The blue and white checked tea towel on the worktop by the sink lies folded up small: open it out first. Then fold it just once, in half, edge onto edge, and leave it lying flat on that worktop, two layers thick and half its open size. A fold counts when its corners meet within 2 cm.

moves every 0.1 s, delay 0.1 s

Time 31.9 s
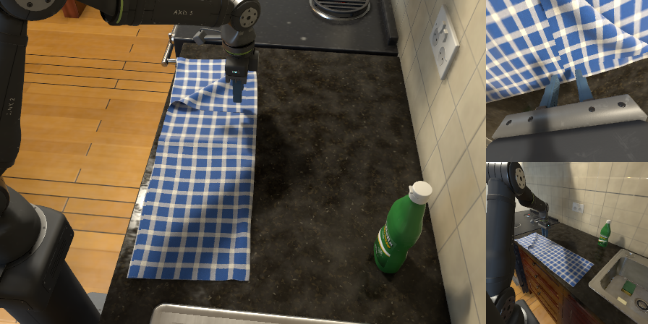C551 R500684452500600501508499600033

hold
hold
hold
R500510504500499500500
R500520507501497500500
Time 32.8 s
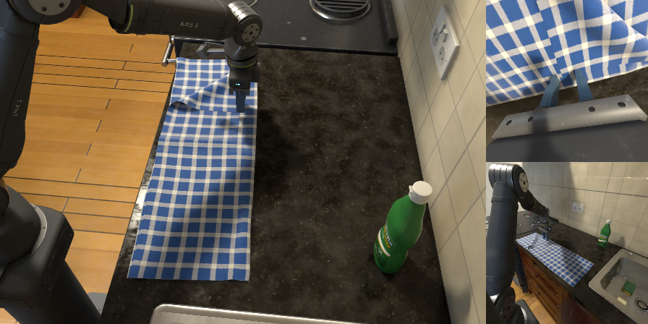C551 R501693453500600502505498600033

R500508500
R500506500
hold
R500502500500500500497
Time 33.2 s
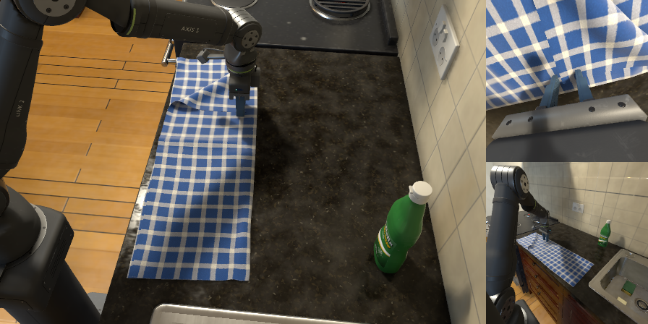C551 R501696453500600502505498600033

R500502500500500500490
R500502500500500501490
R500502500500500501490
hold
R500502500500500500490
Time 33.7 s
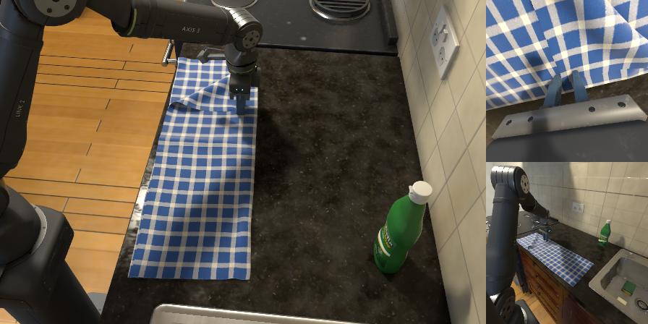C551 R501696453500600502505498600023

R500502500500500500490
R499502500500500500493
R499502500500500500493
R500502500500500500493
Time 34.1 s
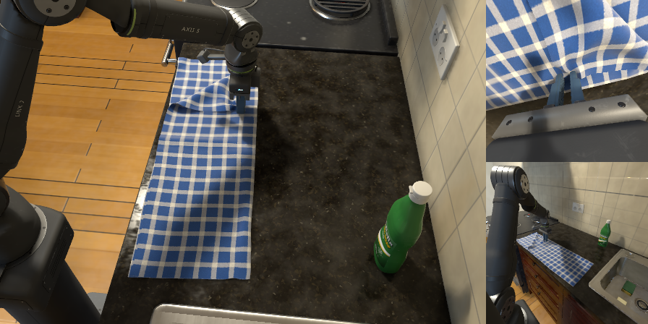C551 R501696453500600502505498600014

hold
hold
R499503500500500500495
hold
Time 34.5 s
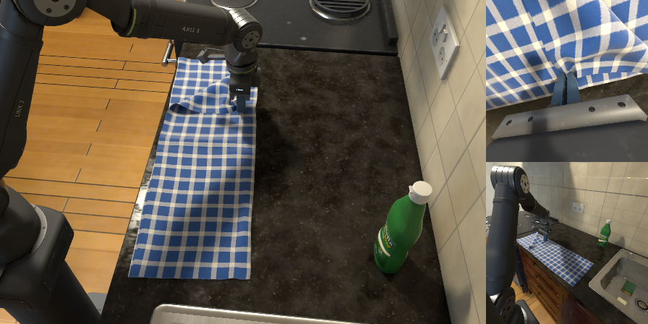C551 R501696453500600502505498600002

hold
R499500500
R499497501
R500492503
R501486504
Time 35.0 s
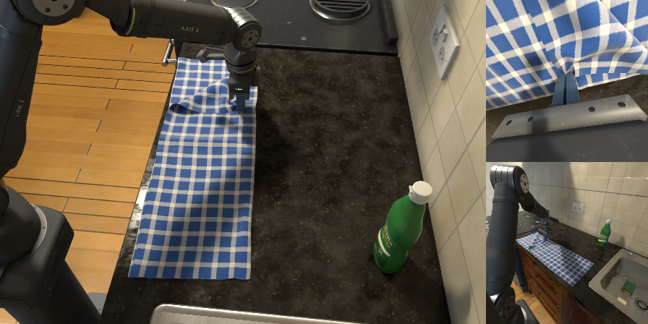C551 R501695453500600502505498600002

R500487503
R500494501
R500499500
hold
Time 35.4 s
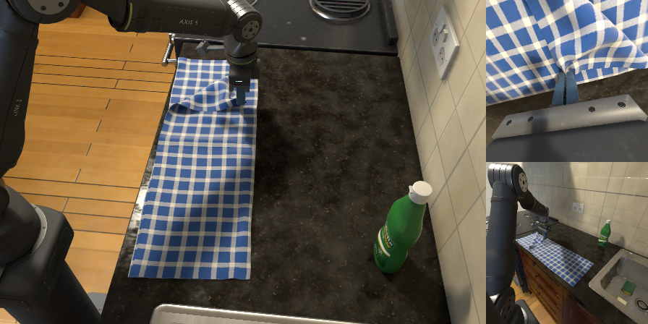C551 R501691454500600502505498600002

hold
R509492505500495498500
R519482511501488496500
R527473516501482493500
R532468518502479491500
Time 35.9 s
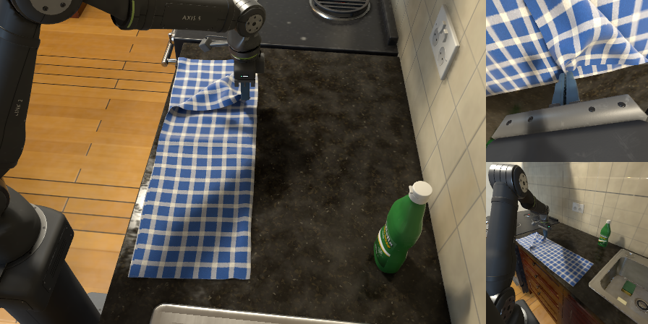C551 R505687457503600503496497600002

R537466522502476490500
R540467523502474490500
R541473525501473489500
R543481525501473487500
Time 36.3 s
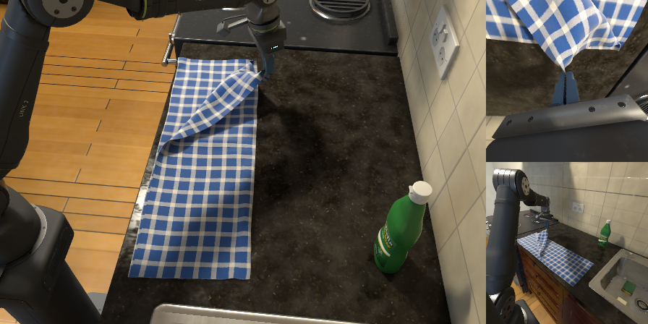C551 R520673466514599509461497592002

R542493526500472487500
R541501524499473486500
R541513524497473485500
R538521523496474485500
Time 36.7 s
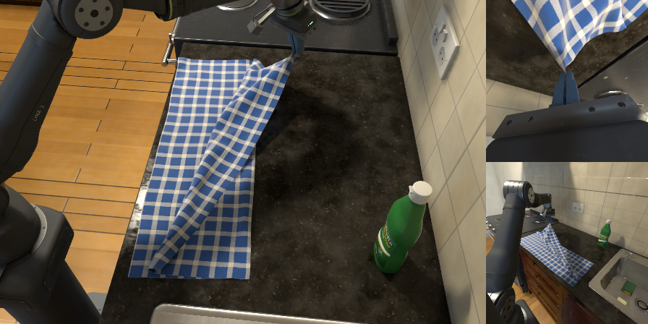C551 R538669477527595518427508568002

R537532522495474484500
R535537521495475484500
R531536519496478486500
R527532516497482488500
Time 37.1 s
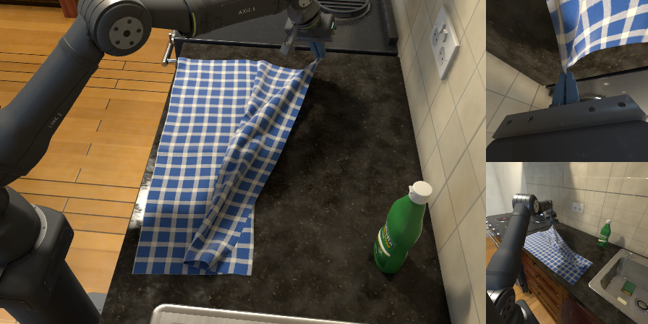C551 R554680487539589524411530536002

R522524512498488491500
R517519510499493495500
R513512508499497497500
R510509506500499499532
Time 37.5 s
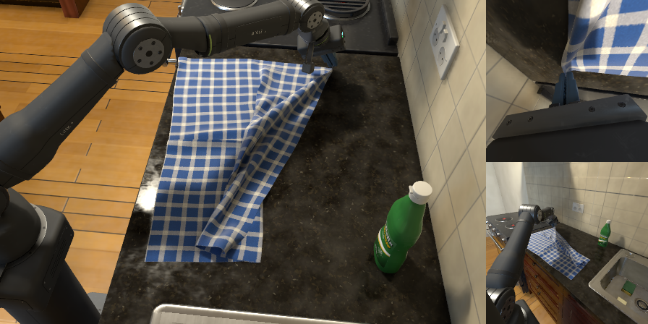C551 R563691493545584530411542517002

R505504504
hold
hold
hold
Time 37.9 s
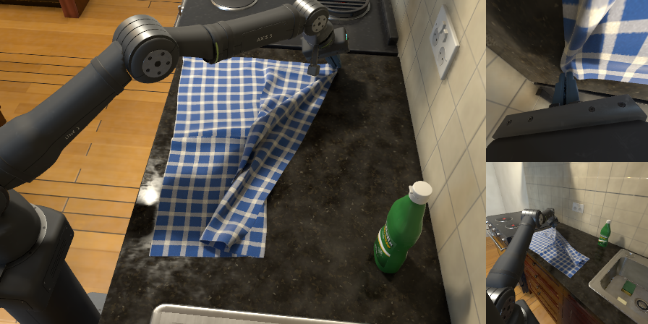C551 R566694495546584530411543516008

hold
hold
hold
R502497500499500500497
R504489499
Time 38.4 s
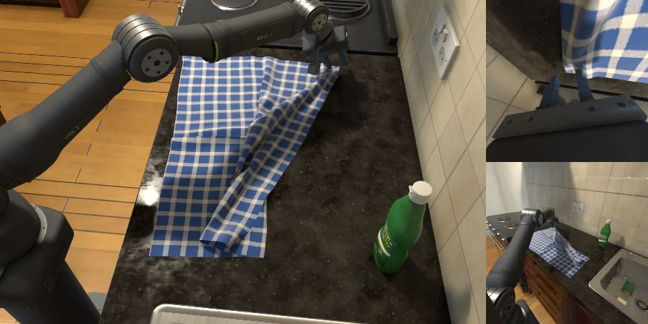C551 R566692495546584530411543516034

R503480496500500500500
R499474493
R494466487500500501500
R489463478499501502500
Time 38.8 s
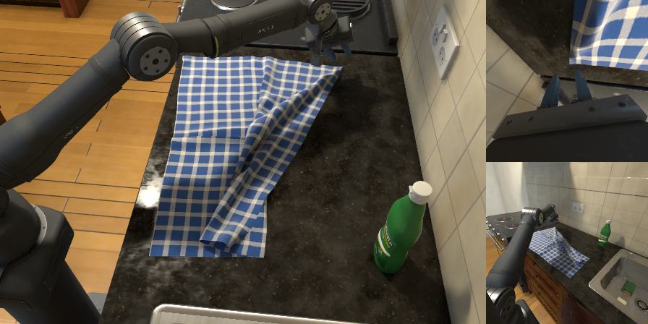C551 R567684493546584530411543516030

R482470461498502504500
R474485446497503507500
R471493437497504508500
R470498438496504508500
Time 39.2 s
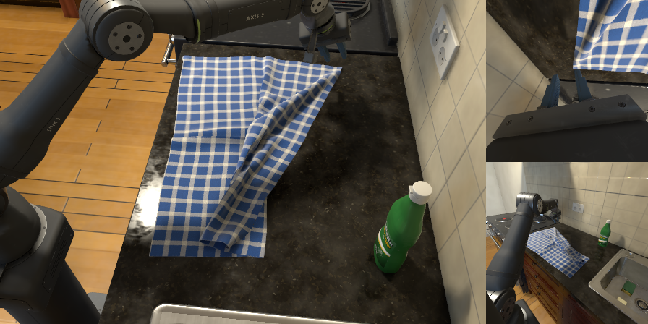C551 R558673474541587526409537517030

R469500436496504509500
R469500437496504509500
R469500436495504509500
R469500437495504509500
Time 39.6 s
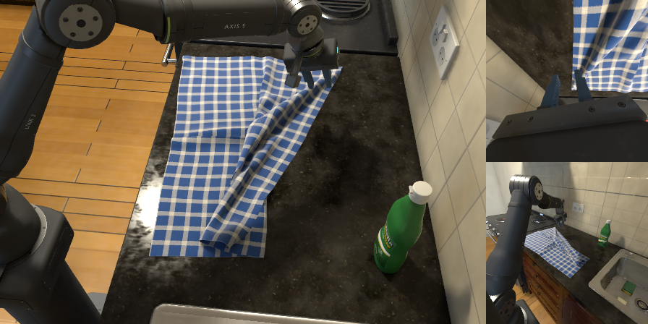C551 R546672446532593519406528521030

R470500437496504509500
R469499435496504510500
R470500437496504510500
R470500436496504509500
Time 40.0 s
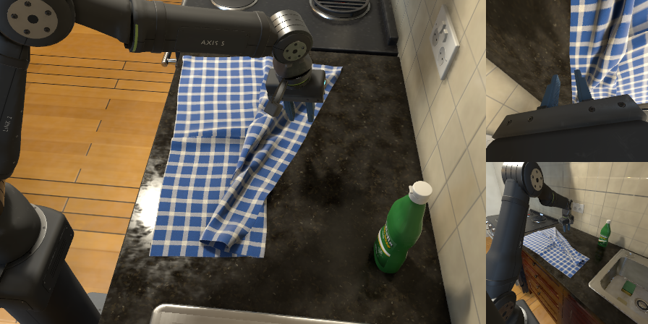C551 R533672419520597512405517525030

R469500435495504509500
R469499436495504509500
R470500436496504509500
R470502436496503508500
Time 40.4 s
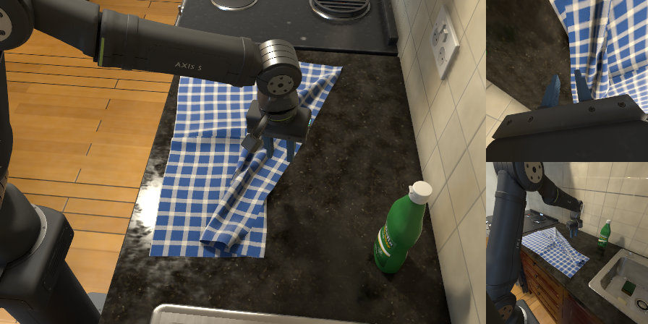C551 R520672391509600505405507530030

R474506445497502506500
R478509453498502504500
R483511462498501503500
R488510472
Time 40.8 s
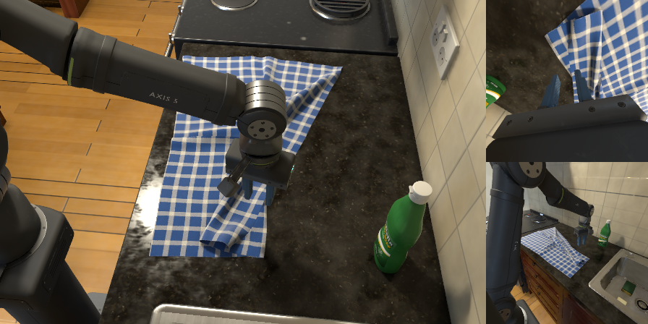C551 R510675368501600501406500534030

R492508481
R494506485499501500500
R497503492
hold
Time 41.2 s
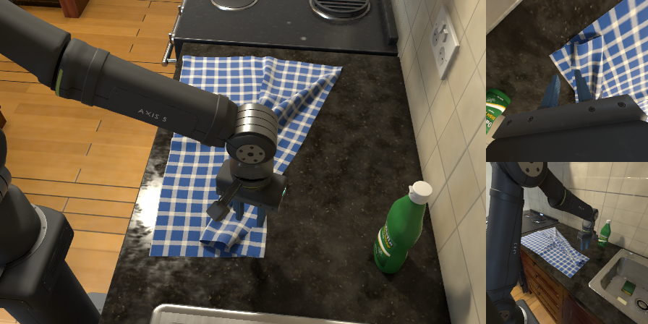C551 R507678360500600500406500534030

hold
hold
R497516511501505502500
R495532521501510503500
R497533520501509502500
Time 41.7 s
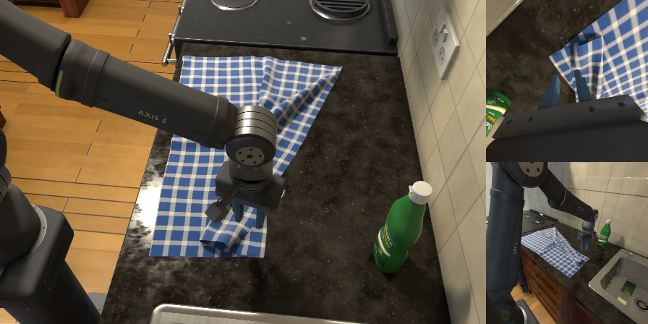C551 R506680362499600501407499537030

R498525513501506501500
R499520507500504501500
R499516503
R499512501
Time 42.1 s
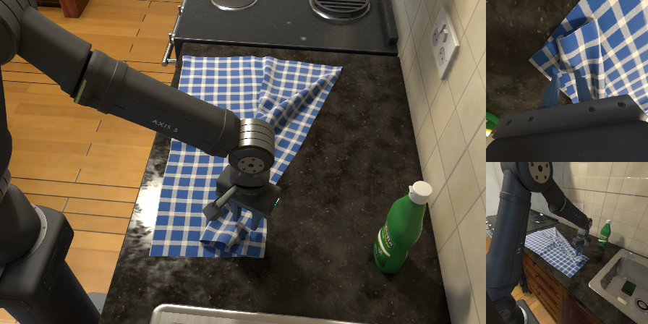C551 R505692368497600501412496546030

R500509500
hold
R500502500500500500503
R500502500500500500490
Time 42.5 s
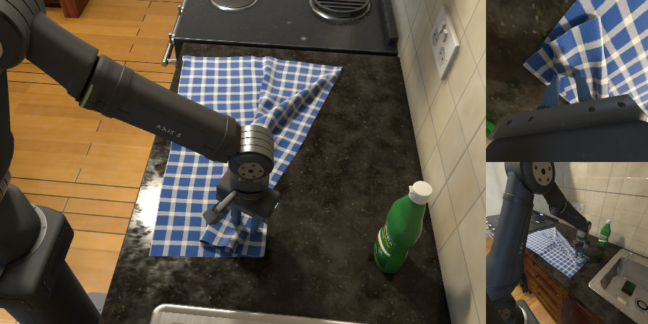C551 R505696368497600501412497547030

R500502500501500500490
R500502500501500500490
R500502500500500500490
R499502500500500501490
R499502500500500501491
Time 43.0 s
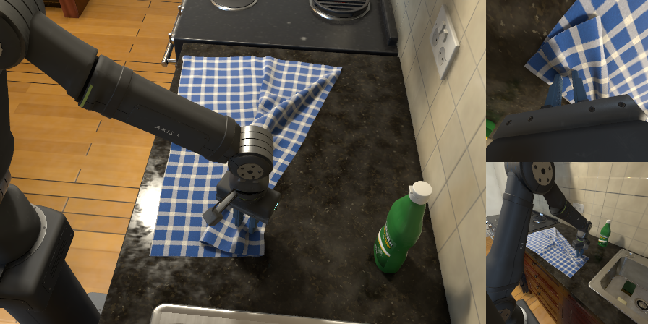C551 R505696368497600502412497547018

R499502500500500500494
R499503500500500500495
hold
R500503499500500500495
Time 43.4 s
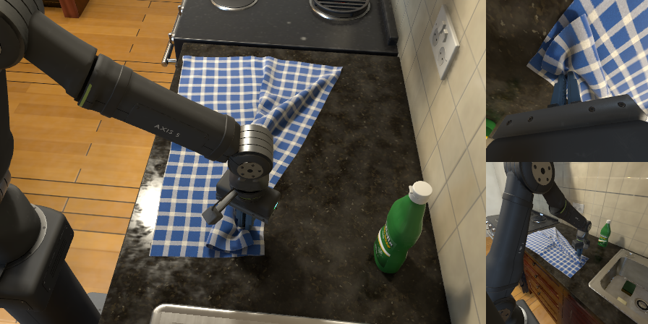C551 R505696368497600502412497547003

hold
hold
R499499500
R498492501
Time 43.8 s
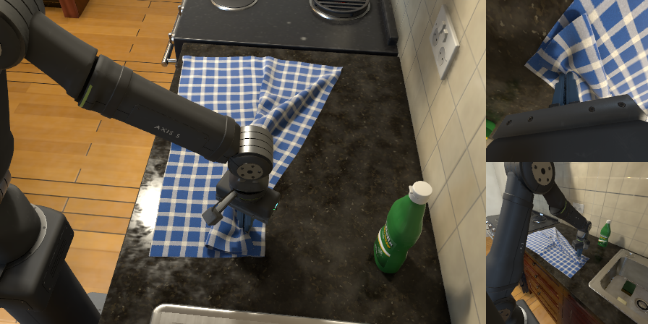C551 R505696368497600502412497547002

R496483502
R494475503
R495478503
R498488502
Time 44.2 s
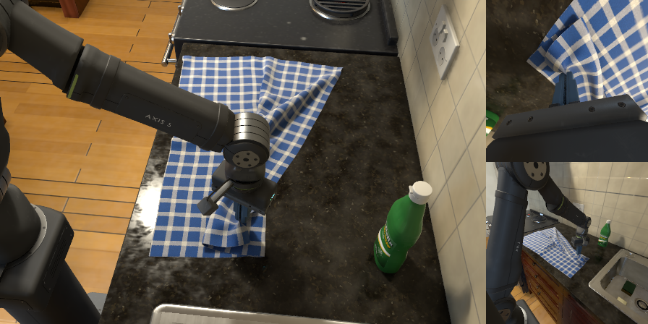C551 R503688369497600502412497547002

hold
hold
hold
R512498495500497497500
R526496490500494493500
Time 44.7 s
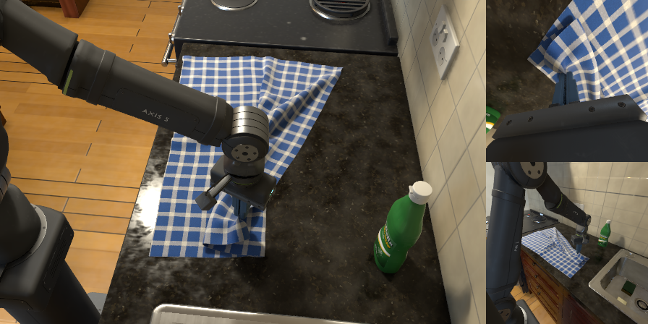C551 R502686369497600502412497547002

R537495487500492490500
R544495485500490488500
R550496480500489486500
R552498478499489484500
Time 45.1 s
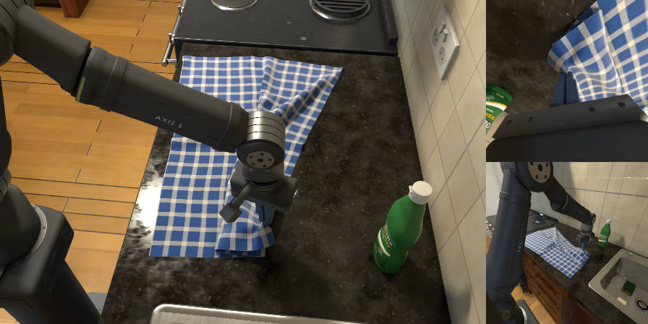C551 R517684364510599503407508536002

R551503477498489483500
R549508477498488483500
R543512479497489485500
R535513483497492487500
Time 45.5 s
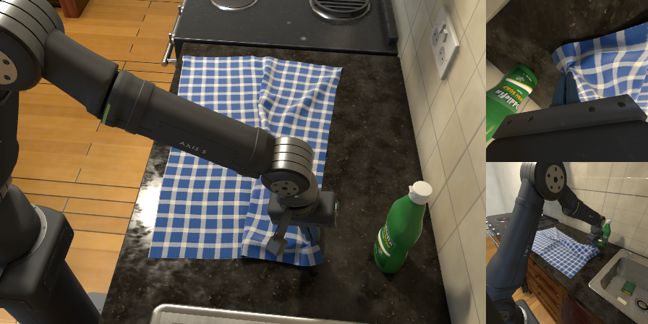C551 R539686355532595505407530520002

R525514487498494491500
R518513490499496494500
R513511494
R510508496500500499526
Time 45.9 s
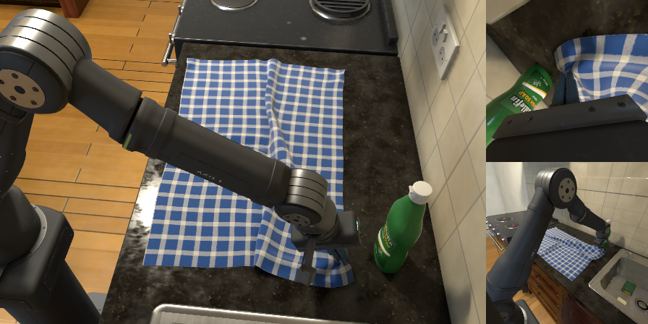C551 R552691349544590507410543510002

R506504497
hold
hold
hold
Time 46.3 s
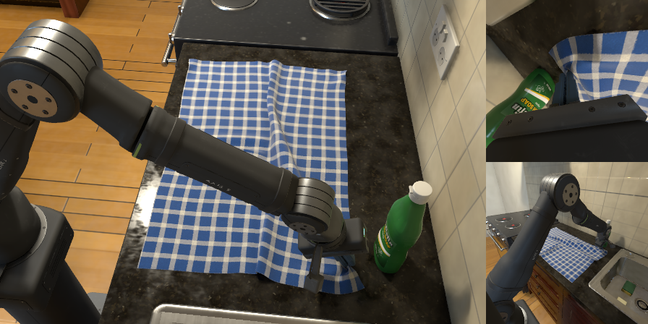C551 R554693348544589507411544510002

hold
R500501500
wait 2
R500500500
R499494500
R497486501500500500512
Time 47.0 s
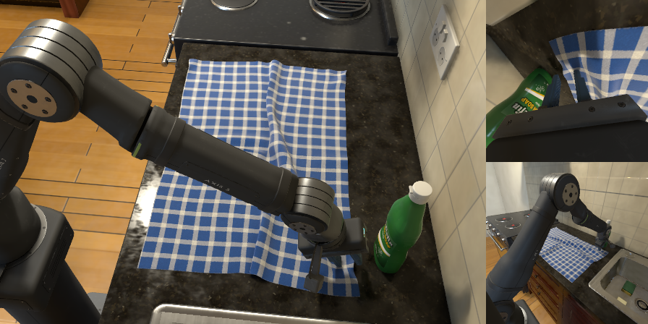C551 R554693348545589507411544510028

R491477501
R484473502500500500519
R479480502499500502500
R476493503499500505523
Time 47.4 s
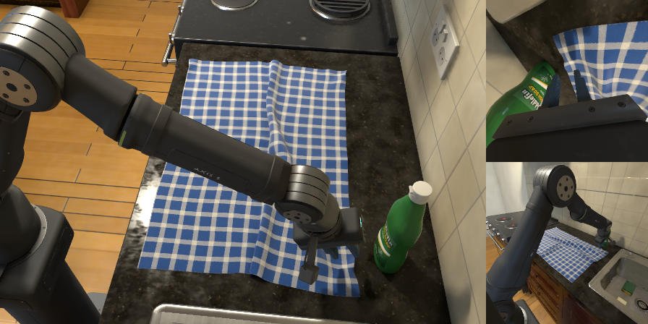C551 R550685349545589507411544510036

R469498504499500508500
R460497505499500510518
R450496507499500513500
R442496508498500515518
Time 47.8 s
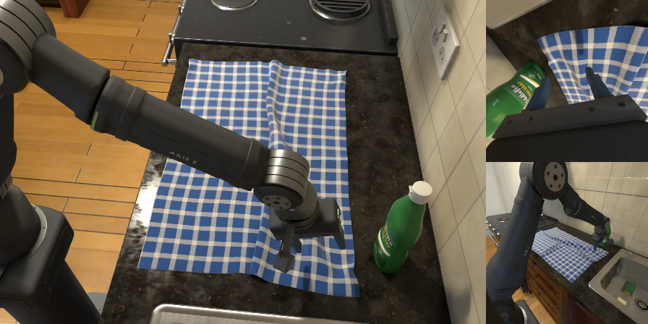C551 R537682350535593505407535510077

R437495508498500516500
R435496509498500516514
R437499509499500515500
R439501508499499513500
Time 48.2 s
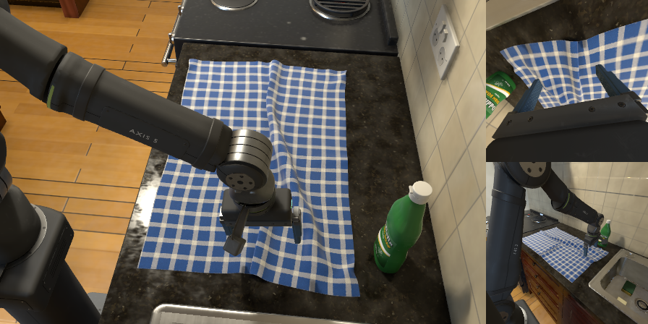C551 R511680353515599502401514509110

R448505506499500509500
R458509506499500505500
R469510505500500503500
R477508504
